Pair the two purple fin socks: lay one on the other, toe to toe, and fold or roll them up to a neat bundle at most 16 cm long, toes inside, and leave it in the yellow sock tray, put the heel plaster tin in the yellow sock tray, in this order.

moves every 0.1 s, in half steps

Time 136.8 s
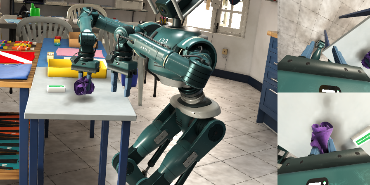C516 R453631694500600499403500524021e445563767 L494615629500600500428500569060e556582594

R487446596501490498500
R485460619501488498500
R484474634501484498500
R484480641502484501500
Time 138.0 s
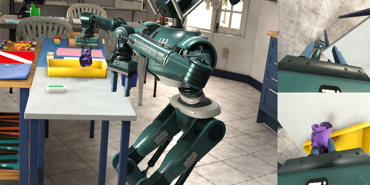C516 R443622780500600499401500490021e479582842 L494615629500600500428500569060e556582594

R484520634504484500500
R485532619504486500500e573556528
R488548590503490499500e558544519
R491560565500494500500
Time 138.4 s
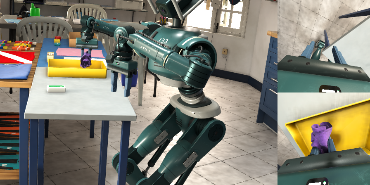C516 R441628800500600499402500482021e495594848 L494615629500600500428500569060e556582594

R494562539502496501500
R497554521
R497538510
R498522504500500500540
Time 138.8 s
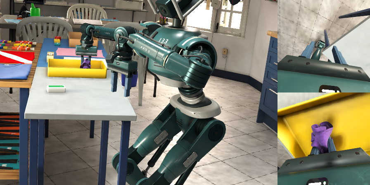C516 R440639806500600500402500481021e500596850 L494615629500600500428500569060e556582594

R500512500500500500540
R500508500500500500540
R500502500500500500540
R500500500500500500540
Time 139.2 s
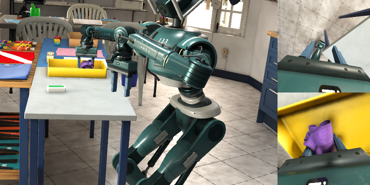C516 R440640806500600500402500481062e501596850 L494615629500600500428500569060e556582594

R500498500500500500540
R500498500500500500534
hold
hold
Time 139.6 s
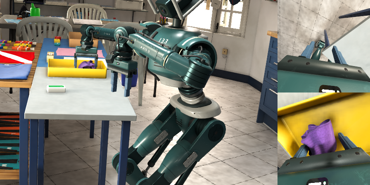C516 R440640806500600500402500481098e501596850 L494615629500600500428500569060e556582594

hold
hold
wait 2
R499480497500500500510
R499458493
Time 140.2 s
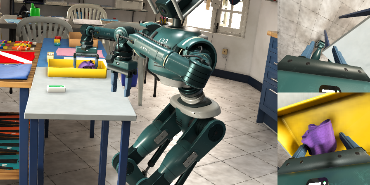C516 R440639806500600500402500481105e500595850 L494615629500600500428500569060e556582594

R496438480500502500500
R490432464500506500466
R486438438500518500500
R480450413500530500500
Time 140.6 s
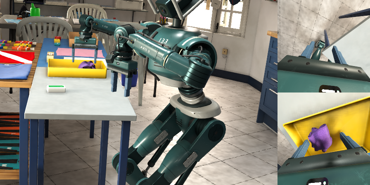C516 R438625798500600500401500487098e492590848 L494615629500600500428500569060e556582594

R475470390500546500500
R472486378498558499500
R471496371498564499500e407432431
R470498368498566499500e410434419
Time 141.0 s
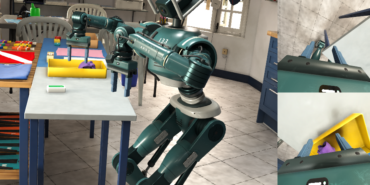C516 R432621774500600500403500525076e472578836 L494615629500600500428500569060e556582594

R470500368499566502500e417440409
R472506369497564501500
R470510373497562501500
R472516378497558501500
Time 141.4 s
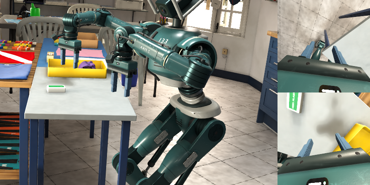C516 R427622749500600500422500562076e455567816 L494615629500600500428500569060e556582594

R471522380499556502500
R471524384499554502500
R474524392497548501500
R478520407497542501500e480496408
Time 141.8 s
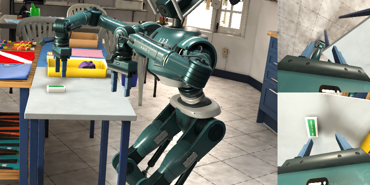C516 R421627722500600501455500589076e446565793 L494615629500600500428500569060e556582594

R482516431499532502500
R487510458499520502500
R493506481
hold
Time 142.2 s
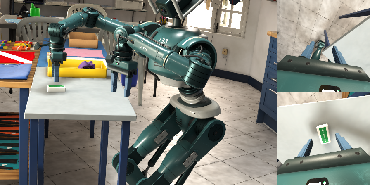C516 R418629712500600500470500596076e444565782 L494615629500600500428500569060e556582594

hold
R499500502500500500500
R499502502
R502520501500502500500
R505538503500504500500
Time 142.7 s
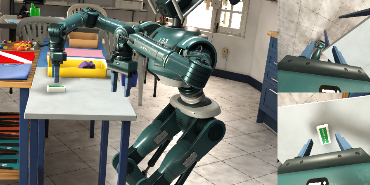C516 R418630712500600500471500596076e444566782 L494615629500600500428500569060e556582594

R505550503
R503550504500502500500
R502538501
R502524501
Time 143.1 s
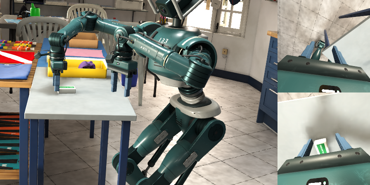C516 R419640712500600500473500596076e443570782 L494615629500600500428500569060e556582594

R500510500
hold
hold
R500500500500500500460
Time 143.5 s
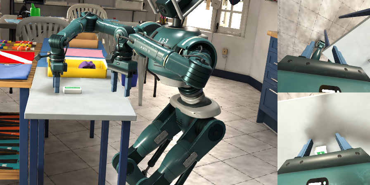C516 R419641712500600500473500596076e443570782 L494615629500600500428500569060e556582594

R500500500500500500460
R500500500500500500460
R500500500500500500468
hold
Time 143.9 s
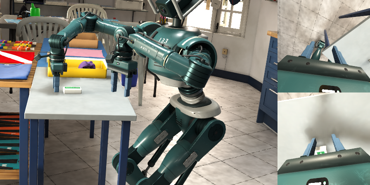C516 R419641712500600500473500596047e443570782 L494615629500600500428500569060e556582594

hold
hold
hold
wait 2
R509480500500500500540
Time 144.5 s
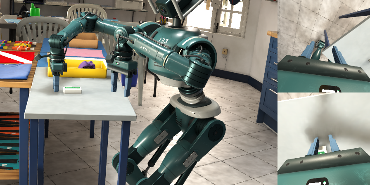C516 R419641712500600500473500596033e443570782 L494615629500600500428500569060e556582594

R520462501500502500540
R536450499500502500537
R549454499
R559464497500502500500
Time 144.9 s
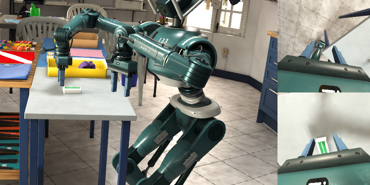C516 R426633712500600500473500596066e444566784 L494615629500600500428500569060e556582594

R561478498
R549488499500502500500e506482505
R533494500
R516496499
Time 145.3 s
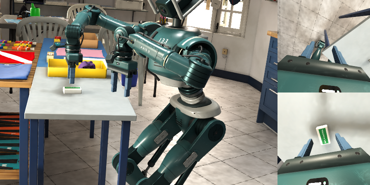C516 R436629712499600500475500597076e446562786 L494615629500600500428500569060e556582594

hold
R500500500
hold
R500504500
R502520501
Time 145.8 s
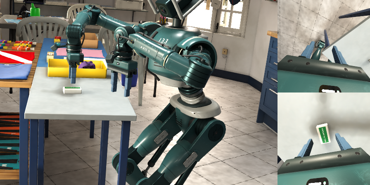C516 R437629712500600500475500597076e446562786 L494615629500600500428500569060e556582594

R504538502
R504550502500502500500
R502548501
R500538500
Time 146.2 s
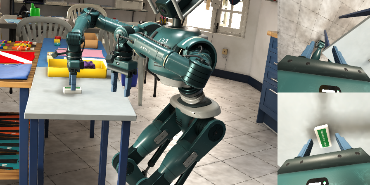C516 R437638712500600500476500597076e444566785 L494615629500600500428500569060e556582594

R500524500
R500512500
hold
hold
